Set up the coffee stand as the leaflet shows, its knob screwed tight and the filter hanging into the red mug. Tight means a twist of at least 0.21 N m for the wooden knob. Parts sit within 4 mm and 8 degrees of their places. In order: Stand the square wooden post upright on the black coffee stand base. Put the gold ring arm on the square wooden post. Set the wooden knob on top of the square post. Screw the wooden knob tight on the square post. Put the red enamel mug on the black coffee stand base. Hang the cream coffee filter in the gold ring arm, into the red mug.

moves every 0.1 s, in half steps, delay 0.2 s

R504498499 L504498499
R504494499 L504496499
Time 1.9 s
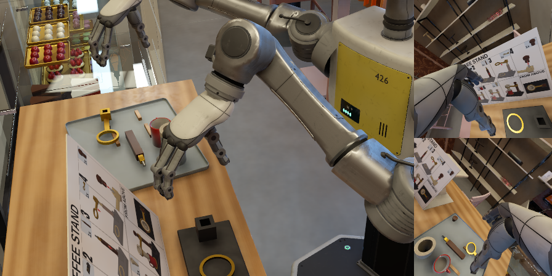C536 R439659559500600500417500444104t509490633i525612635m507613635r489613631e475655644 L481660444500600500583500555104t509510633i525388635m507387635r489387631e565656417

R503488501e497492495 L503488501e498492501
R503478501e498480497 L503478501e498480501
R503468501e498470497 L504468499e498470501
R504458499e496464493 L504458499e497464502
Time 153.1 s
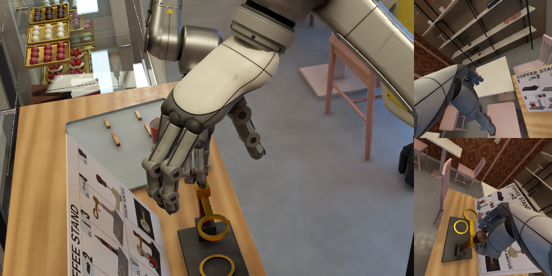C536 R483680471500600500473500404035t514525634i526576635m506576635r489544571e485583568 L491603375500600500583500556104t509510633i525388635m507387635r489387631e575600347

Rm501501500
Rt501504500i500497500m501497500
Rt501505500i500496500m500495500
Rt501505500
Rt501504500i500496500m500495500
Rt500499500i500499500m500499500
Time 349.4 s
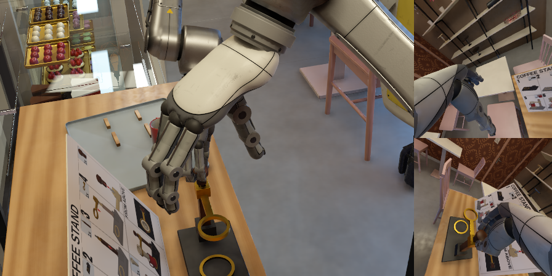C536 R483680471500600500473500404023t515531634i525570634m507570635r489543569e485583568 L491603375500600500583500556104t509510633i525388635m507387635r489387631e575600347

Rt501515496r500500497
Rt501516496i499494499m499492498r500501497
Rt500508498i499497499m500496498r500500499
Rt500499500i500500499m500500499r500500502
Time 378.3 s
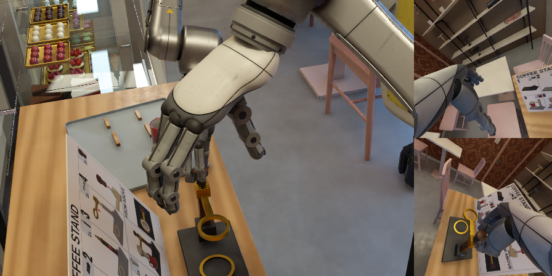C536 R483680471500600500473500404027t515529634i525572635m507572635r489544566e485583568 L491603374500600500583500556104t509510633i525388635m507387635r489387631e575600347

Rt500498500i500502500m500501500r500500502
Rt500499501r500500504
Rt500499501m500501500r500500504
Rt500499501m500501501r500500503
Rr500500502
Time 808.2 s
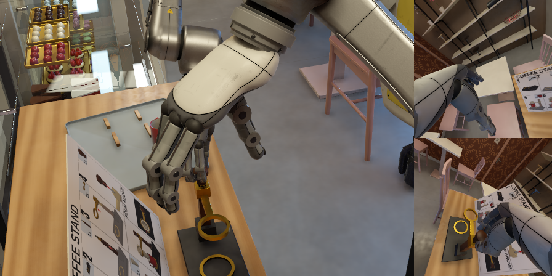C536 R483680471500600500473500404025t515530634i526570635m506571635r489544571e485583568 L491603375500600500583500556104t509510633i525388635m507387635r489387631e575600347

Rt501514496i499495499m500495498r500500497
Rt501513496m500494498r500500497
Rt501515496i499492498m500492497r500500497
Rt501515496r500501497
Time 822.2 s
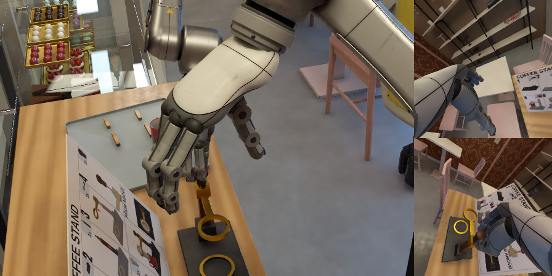C536 R483680471500600500473500404022t515531634i525569635m507569635r489544565e485583568 L491603374500600500583500556104t509510633i525388635m507387635r489387631e575600347

Rt500501500i499500500m500500501r500500502
Rt500499500i500501500m500501500
Ri500501500
Rt500500499i500501500
Rt500500499i500501500m500501500
Rt499496500i500505500m500505500
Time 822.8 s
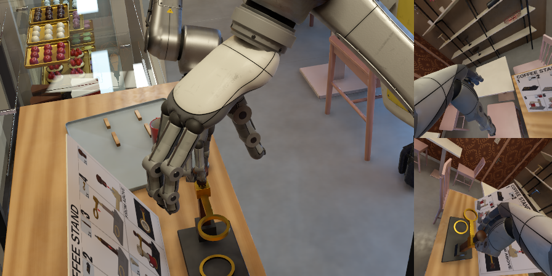C536 R483680471500600500473500404026t515529633i525571635m507571635r489544565e485583568 L491603374500600500583500556104t509510633i525388635m507387635r489387631e575600347

Rt499495500i500505500m500507500r500499503
Rm500505500r500499504
Rt500499500i500502500r500500504
Rr500500503
hold
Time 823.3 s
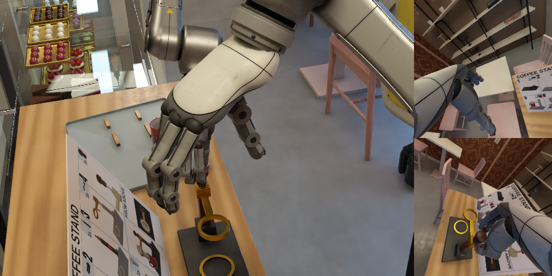C536 R483680471500600500473500404036t514524634i525576635m507577635r489543569e485583568 L491603374500600500583500556104t509510633i525388635m507387635r489387631e575600347

Rr500500501
hold
Rt500502500i500497500m500497500
Rt500503500i500496500m500496500
Ri500496500m500496500
Rt500503500i500496500m500496500
Ri500496500m500496500
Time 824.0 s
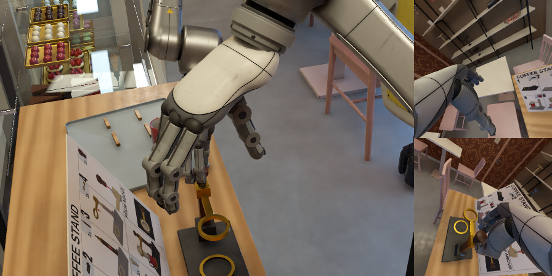C536 R483680471500600500473500404032t515526634i525574635m507575635r489543571e485583568 L491603374500600500583500556104t509510633i525388635m507387635r489387631e575600347

Rt500503500m500496500
hold
Rt500504499i500498499
Rt501513497i499494498m500495498r500501498
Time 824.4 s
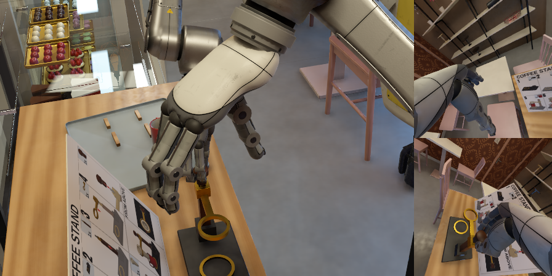C536 R483680471500600500473500404025t515529634i525569635m507570635r489543571e485583568 L491603374500600500583500556104t509510633i525388635m507387635r489387631e575600347

Rt502521494i499490497m499491496r500500497
Rt502522493i499489497m499490495r500500497
Rt502522493i498488497m499489496r500500497
Rt502522493r500500497
Rt501521493r500500497
Rt501520494i499489497m500491497r500500497
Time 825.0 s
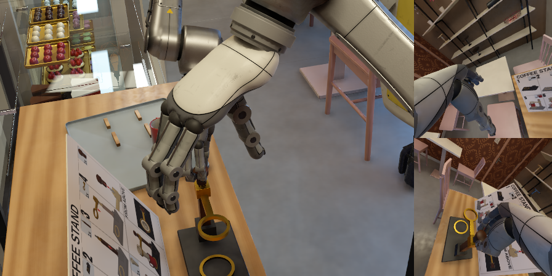C536 R483680471500600500473500404021t515531634i525568635m506569635r489544566e485583568 L491603375500600500583500556104t509510633i525388635m507387635r489387631e575600347

Rt501510497i499495498m500495498r500500499
Rt500501500i500501500m500500499r500500502
Rt500499500m500501500
Ri500501500m500501500
Ri500501500m500501500
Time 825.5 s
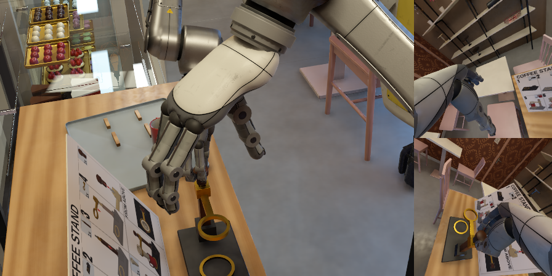C536 R483680471500600500473500404024t515530634i525569635m506569635r489543565e485583568 L491603374500600500583500556104t509510633i525388635m507387635r489387631e575600347

Rt500499500i500501500m500501500
Rt499496500i500505500m500505500
Rt499494500i500506500m500506500r500500502
Rt499496500r500500503
Rt500499500m501502500r500500504
hold
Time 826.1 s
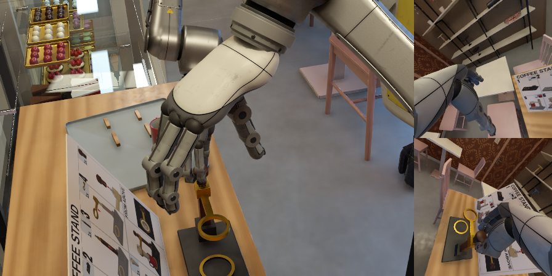C536 R483680471500600500473500404033t514526634i526574635m506574635r489544567e485583568 L491603374500600500583500556104t509510633i525388635m507387635r489387631e575600347

hold
Rr500500501
hold
Rt500503500i500496500m500497500
Rt501504500i500495500m500496500
Ri500495500m500496500
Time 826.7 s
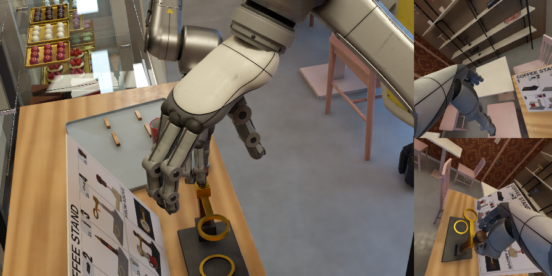C536 R483680471500600500473500404036t514525634i526576635m507576635r489543571e485583568 L491603374500600500583500556104t509510633i525388635m507387635r489387631e575600347

Rt501503500i500495500m500496500
Rt500503500m500496500
hold
Rt500503499i500498499m500499499
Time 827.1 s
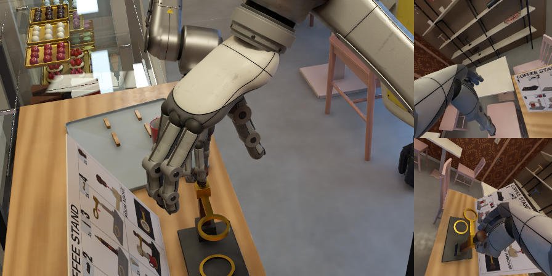C536 R483680471500600500473500404026t515529634i526570636m507571635r489543571e485583568 L491603375500600500583500556104t509510633i525388635m507387635r489387631e575600347

Rt501512497i499493498m499495498r500500497
Rt502521494i498489497m499491497
Rt502522493i498489496m499490496r500500497
Rt502523493i498488496m500490496r500500497
Rt502521493r500500497
Rt501521494m500491497r500500497
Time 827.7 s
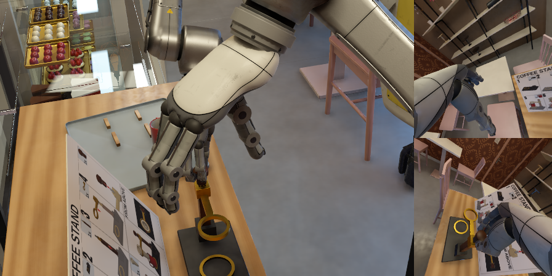C536 R483680471500600500473500404021t515531634i525568635m506569634r489544568e485583568 L491603375500600500583500556104t509510633i525388635m507387635r489387631e575600347

Rt501520494i498489497r500500497
Rt501519494m500492497r500501497
Rt500509498i499495499m500496499r500500499
Rt500501500i500500499m500500499r500500502
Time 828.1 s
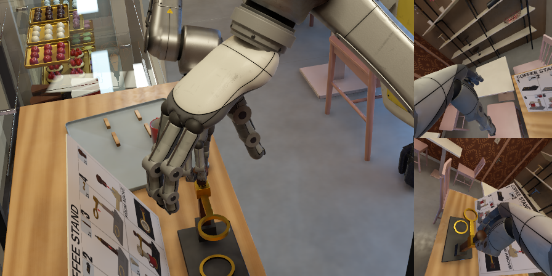C536 R483680471500600500473500404022t515531634i525568635m506569635r489544564e485583568 L491603375500600500583500556104t509510633i525388635m507387635r489387631e575600347

Rt500499500m500501500
Ri500501500
Rt500500499i500501500m500501500
Rt500499500i500501500m500501500
Rt499496500i500505500m500505500
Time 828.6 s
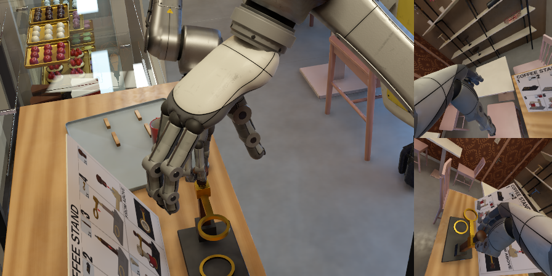C536 R483680471500600500473500404026t515528634i526570635m506571635r489544566e485583568 L491603374500600500583500556104t509510633i525388635m507387635r489387631e575600347

Rt499495500i500506500m500505500r500500503
Rt499497500r500500504
Rr500500504
Rr500500503
Rm500501500
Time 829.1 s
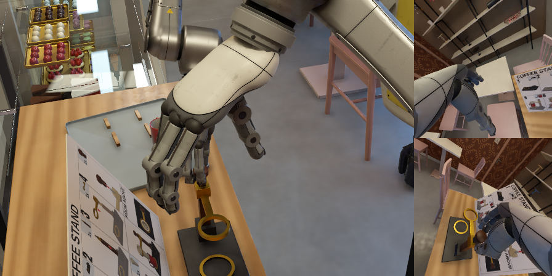C536 R483680471500600500473500404036t514524634i526576635m506576635r489544569e485583568 L491603374500600500583500556104t509510633i525388635m507387635r489387631e575600347

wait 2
Rt500503500i500498500m500497500
Rt501504500i500496500m500496500
hold
Rt500503500i500496500m500496500
Rt500503500i500496500m500496500
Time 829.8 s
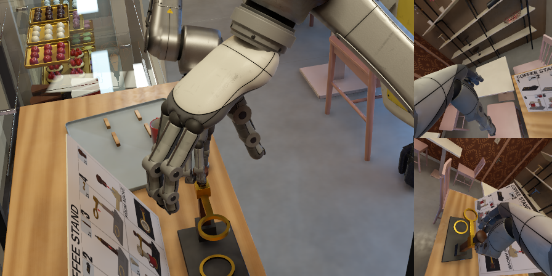C536 R483680471500600500473500404030t515527634i526574635m506574635r489544571e485583568 L491603374500600500583500556104t509510633i525388635m507387635r489387631e575600347

hold
Ri500499500m500499500
Rt501511497i499496499m500496498r500500498
Rt502520494i499492497m500492496r500500497
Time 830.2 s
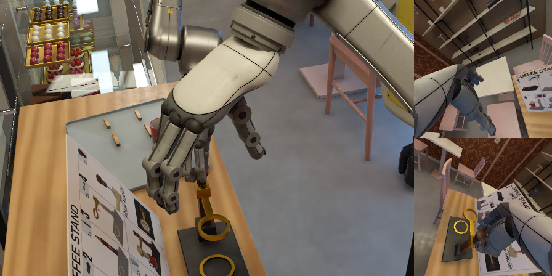C536 R483680471500600500473500404024t515530634i526570635m506570635r489544571e485583568 L491603374500600500583500556104t509510633i525388635m507387635r489387631e575600347

Rt502522493i498490497m500490496r500500497
Rt502522493i498489497m500489496r500500497
Rt502522493r500500497
Rt502522493r500500497
Rt502522493i499490497r500500497
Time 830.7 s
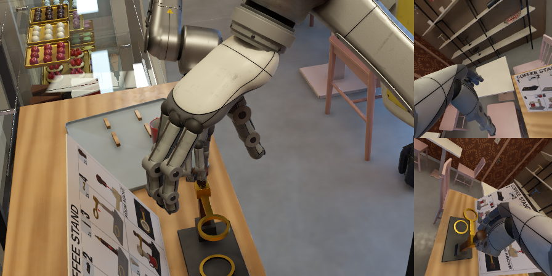C536 R483680471500600500473500404022t515531633i525569635m507569634r489544566e485583568 L491603375500600500583500556104t509510633i525388635m507387635r489387631e575600347

Rt501521494i499491497m499491497r500501497
Rt501511498i499495499m500495499r500500499
Rt500499500i499500500m500499500r500500502
Ri500501500m501500500
